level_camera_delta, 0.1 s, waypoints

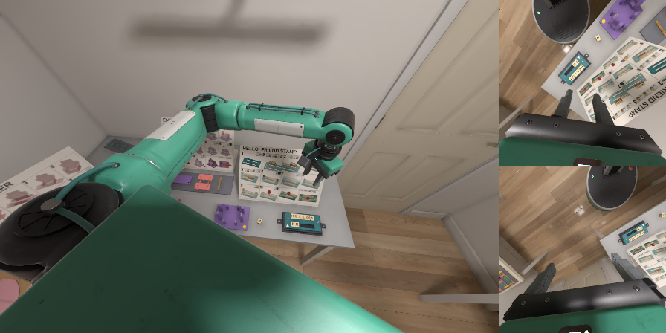R 527 329 36, 0 100 0, -88 0 48, 110. L 206 460 319, 0 100 0, -44 0 90, 40. Base. Head 29 52. Camera 823, 0 78 62, 100 0 0

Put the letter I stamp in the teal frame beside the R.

R499500500500500500500 L501501500500500500500 B511521476 E498500
